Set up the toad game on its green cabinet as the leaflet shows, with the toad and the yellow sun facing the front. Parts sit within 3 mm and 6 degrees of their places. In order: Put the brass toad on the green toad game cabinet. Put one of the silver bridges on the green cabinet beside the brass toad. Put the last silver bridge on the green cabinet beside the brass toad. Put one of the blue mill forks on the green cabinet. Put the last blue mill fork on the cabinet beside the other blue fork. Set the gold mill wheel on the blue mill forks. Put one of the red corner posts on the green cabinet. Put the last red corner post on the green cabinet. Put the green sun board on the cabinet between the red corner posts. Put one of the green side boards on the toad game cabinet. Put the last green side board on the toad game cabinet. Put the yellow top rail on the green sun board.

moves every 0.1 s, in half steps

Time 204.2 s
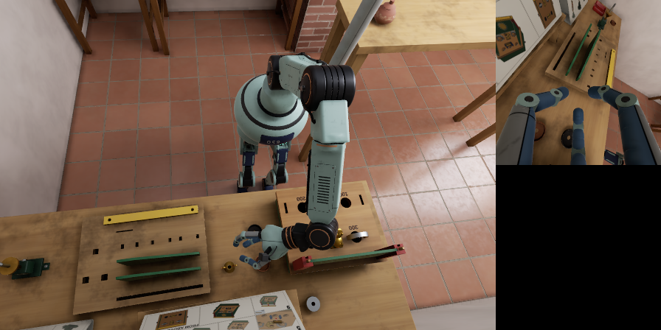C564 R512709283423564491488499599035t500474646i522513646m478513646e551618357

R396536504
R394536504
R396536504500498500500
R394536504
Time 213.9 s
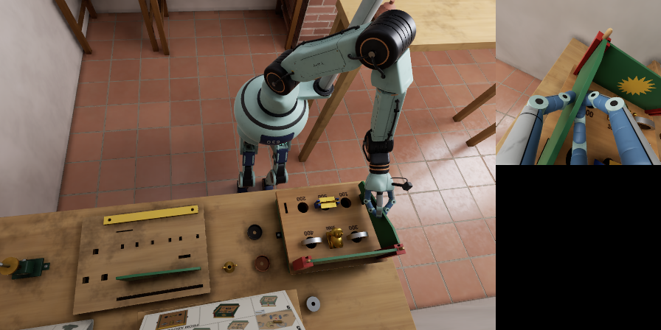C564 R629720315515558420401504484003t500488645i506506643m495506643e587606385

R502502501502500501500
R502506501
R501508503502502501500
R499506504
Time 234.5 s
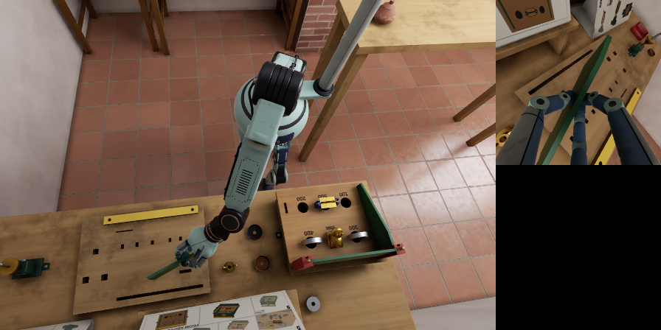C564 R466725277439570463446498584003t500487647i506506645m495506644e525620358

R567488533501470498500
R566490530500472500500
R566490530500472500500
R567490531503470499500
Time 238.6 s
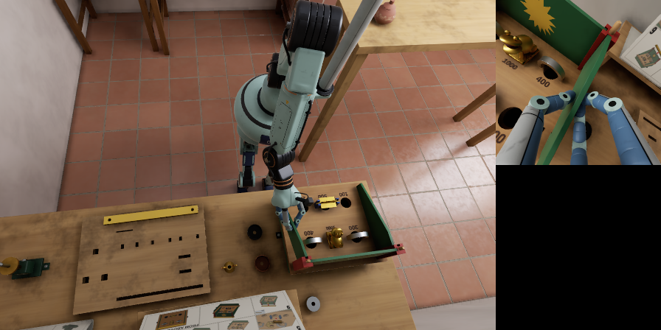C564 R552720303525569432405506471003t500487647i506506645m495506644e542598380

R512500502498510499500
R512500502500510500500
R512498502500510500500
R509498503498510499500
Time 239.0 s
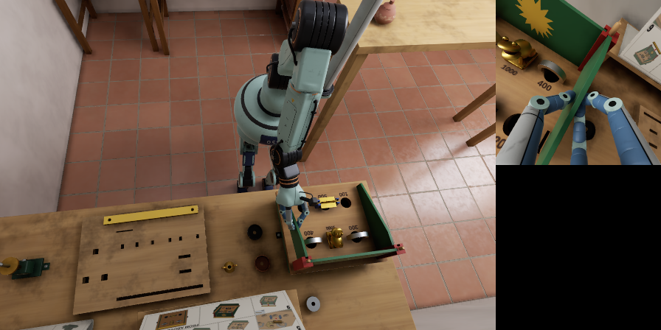C564 R555720303520569430403506478003t500487647i506506645m495506644e545598381

R508500503498508499500
R504500501
hold
hold
R500500500
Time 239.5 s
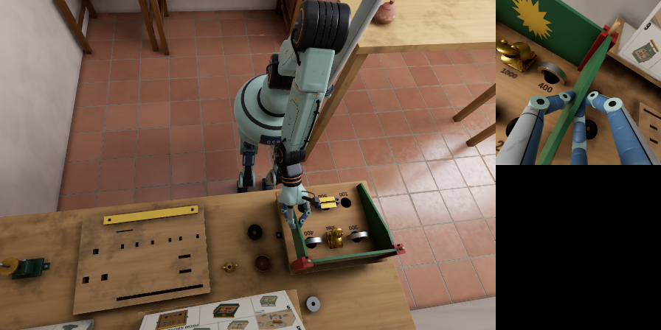C564 R555720304518568429402506482003t500487647i506506645m495506644e546597381

R500504500
R500508500
R499508502
R499506502502500501500
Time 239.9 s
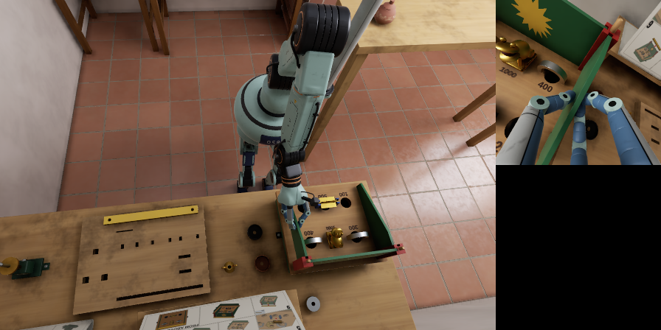C564 R555722304518568429402506482003t500487647i506506645m495506644e546598380

R500508500504500501500
R501510496504500501500
R500510496
R499510497503500499500
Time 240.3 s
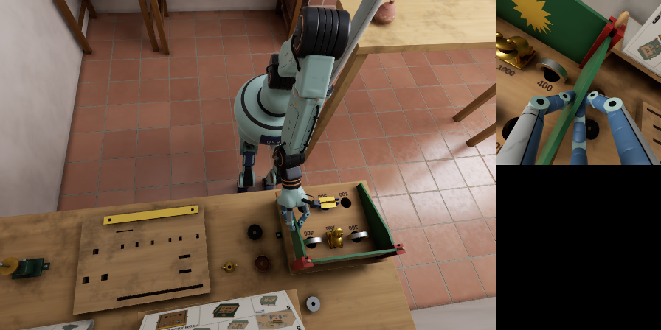C564 R555724303517570431402506482003t500487647i506506645m495506644e546599378

R500510500
R501510498502500501500
R501510498504500501500
R501508498
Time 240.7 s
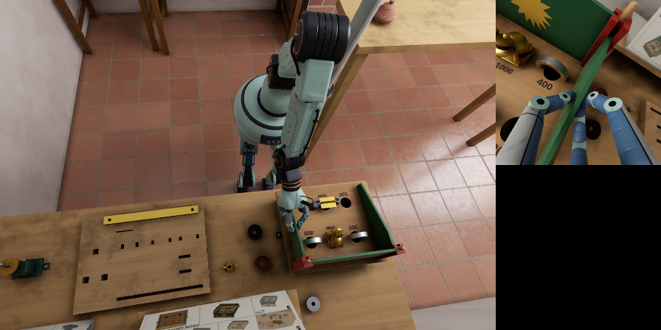C564 R555726303517572432402506482003t500487647i506506645m495506644e546600376

hold
Ri485489489
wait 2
Rt500510495i491493494m508494494
R498500499t500502499i498499499m502499499
Rt500498500i501501500m499501500
Rt500496500i503502500m497502500
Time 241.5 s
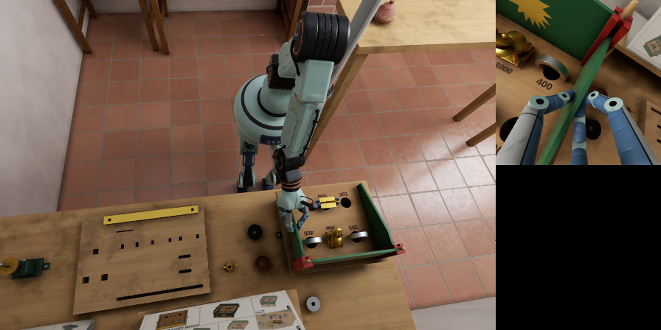C564 R555726303517572432402506482006t500486647i507507645m494507644e546601376

Rt500493499i508504500m493504500
Rt500488499i512505501m488505501
Rt500491500i512505502m488505502
Rt500496500m491503502
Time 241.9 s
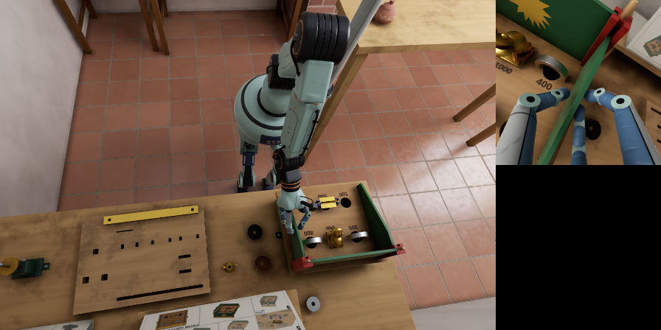C564 R555726303517572432402506482023t500477646i515510645m486510645e546601376

R499498502t500497500i507503500m492503501
R497490509t500486500i515508500m484508501
R495480519t500480500i519510500m481511500
R493468530m484509500
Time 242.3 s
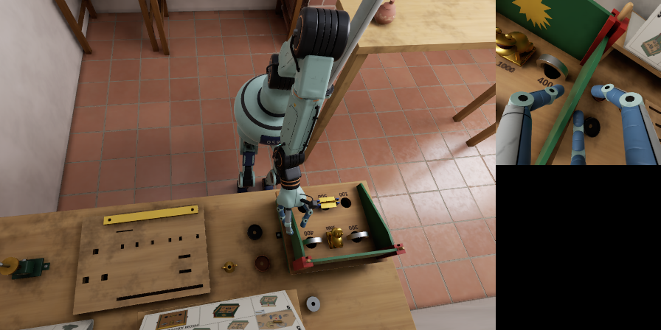C564 R555724305517571432402506482055t500463647i530518647m469518647e546599379

R489462534500498504500i510505500
R482456536503494514500
R474454535506492524500
R468460529508490531500
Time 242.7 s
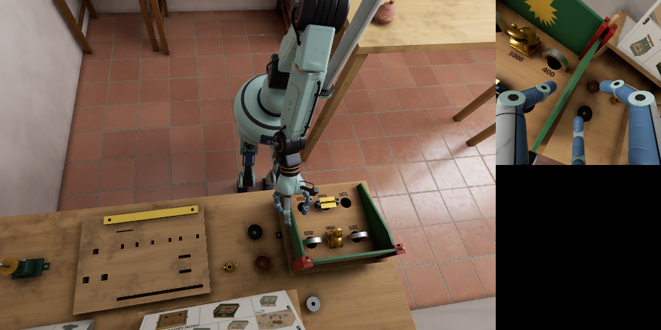C564 R551715313512574434402497478075t500454646i539523647m461523646e546592393

R461470520509488533500
R453482512512488532500
R444490507514488533500
R437498503517488530500
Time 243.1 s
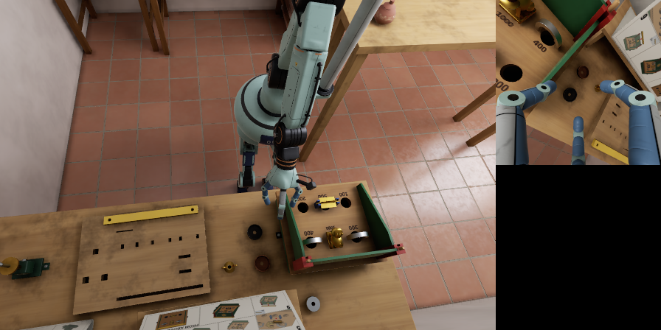C564 R540711316499580440408475468075t500454646i540523647m460523646e546589402

R434506501518490526500
R430512498516488525500
R429514497518486521500
R427516497518486520500
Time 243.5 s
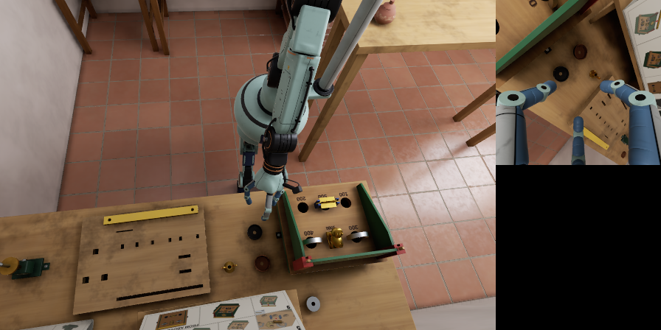C564 R526714316489586450418464456075t500454646i540523647m460523646e543590397

R423516495520484516500
R419516496521480512500
R416516497520476509500
R409520498517474511500
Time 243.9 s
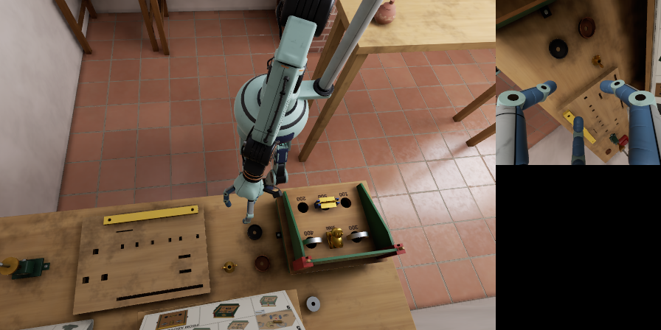C564 R509717315486591462429464440075t500454646i540523647m460523646e537593390

R406522500518472509500
R403520498519470507500
R398520499519470507500
R396522500518468504500
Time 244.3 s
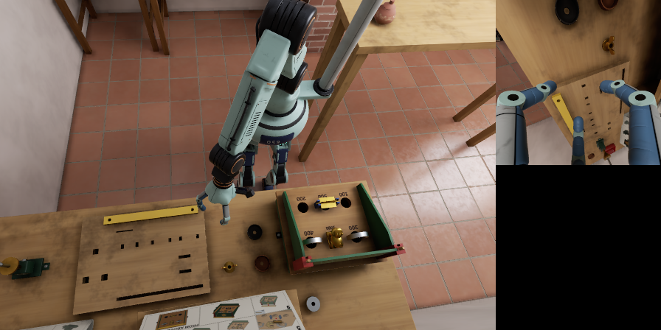C564 R488722315488595472446470421075t500454646i540523647m460523646e526599383

R393524501516466502500
R391526500515466499500
R390528502515466499500
R395528502513466499500
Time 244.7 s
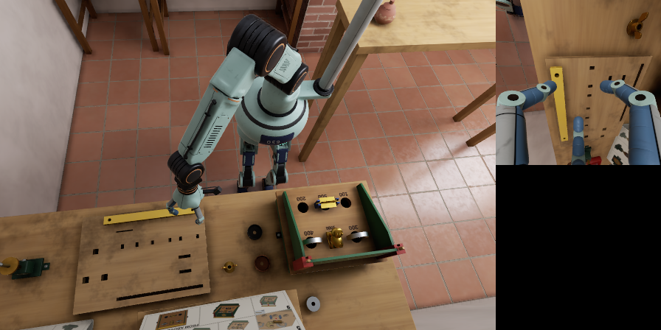C564 R465728315495598481468481407075t500454646i540523647m460523646e511609376

R399528503513466499500
R403528503513466499500
R410526501513468500500
R416528501513466500500
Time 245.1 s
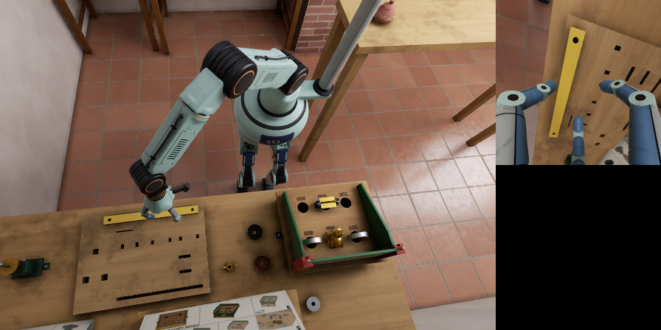C564 R443734316500600491493491401075t500454646i540523647m460523646e496624371

R422530503512466502500
R437540503508472501500
R455548501506480502500
R478546501503488503500
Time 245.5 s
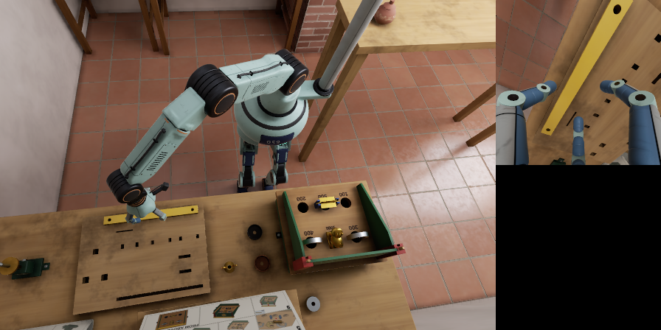C564 R430742316501600498514498401075t500454646i540523647m460523646e486639368

R494540500
R500522500
R500508500
hold
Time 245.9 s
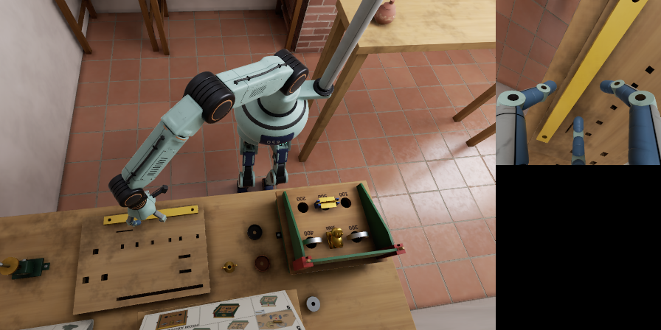C564 R429747316500600499516499401075t500454646i540523647m460523646e485642367

hold
R500510500t500510500i491495500m509495500
R502520501t500512500i490494500m510494500
R502526501501502498500t500512500i489494500m510494500
R500526500t500512500i489494500m510494500
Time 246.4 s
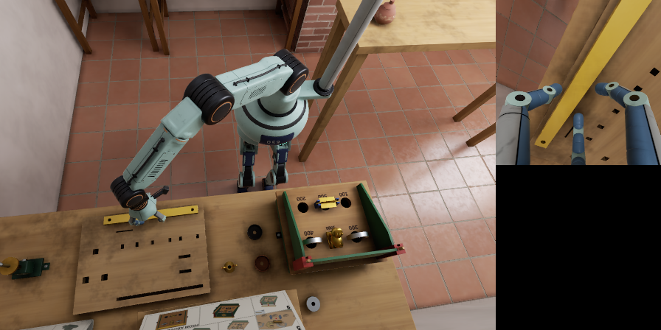C564 R429751317501600499516499401055t500465646i531518647m469518646e484644366

R500522500t500512500i489494500m510494500
R501516498t500510500i490495500m510494500
Rt500504499i494496498m506496498
Rt500511495i489491494m511492494
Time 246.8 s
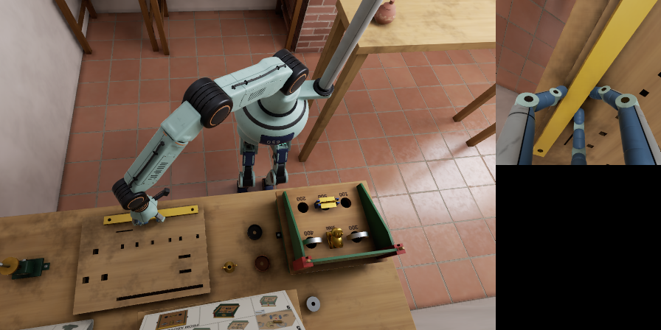C564 R429754316501600499515499401038t500472648i522514647m478514647e484646366

Rt500518491i482487489m518487489
R500502500t500519491i484487490m515488491
Rt500522490i487486492m512487493
Rt500520492i494486495m506486496
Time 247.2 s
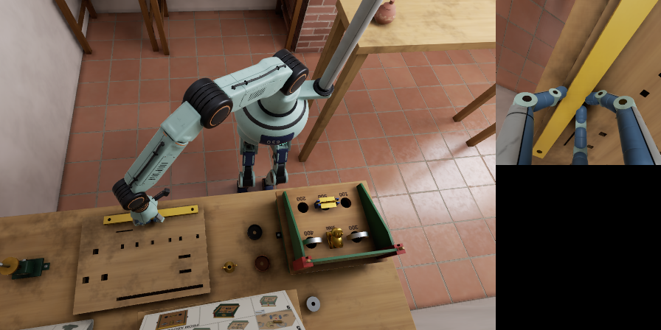C564 R429755316501600499515499401026t500473646i512513642m487513642e484647366

Ri496485496m505486496
Ri489488493m511488493
hold
hold
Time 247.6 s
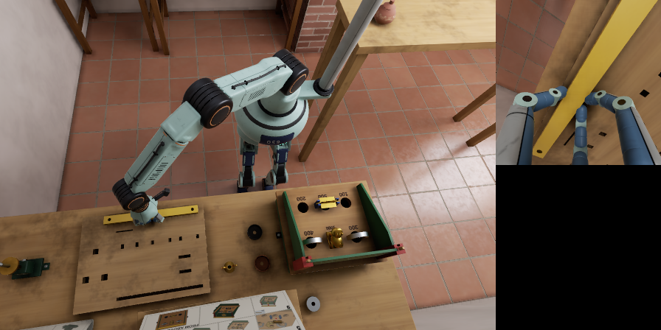C564 R429754316501600499515499401025t500472646i511513643m488513643e484647366

R500486500
R500468500i493487494m506488494
R505452498i493488494m507488494
R515446495
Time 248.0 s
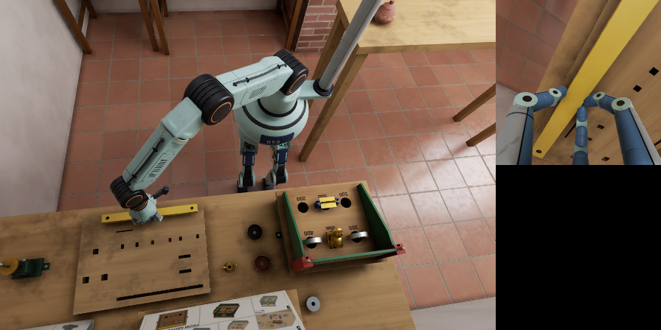C564 R429749316501600499515499401023t500472646i509513642m491513642e485643367

R543442488
R571442479503500499500
R588446475
R595452473503500499500
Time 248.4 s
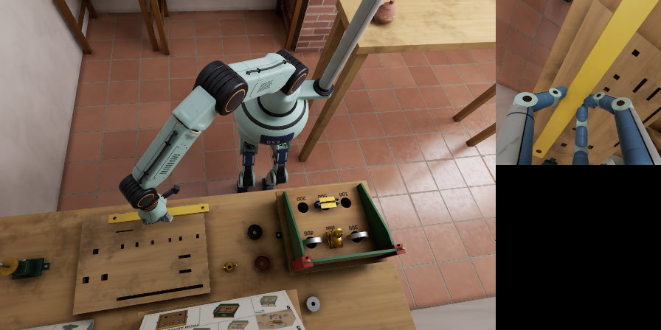C564 R443737313501600500515500401023t500472646i508513642m491513642e494630366

R594454475503500497500
R594454475
R594454475501500496500
R594456475
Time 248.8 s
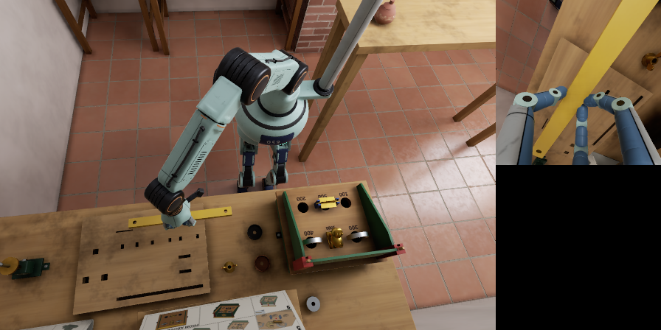C564 R464727307502600501515501401023t500472646i508513642m491513642e507620366

R595456473501500496500
R595458473
R595460473501502496500
R597462474
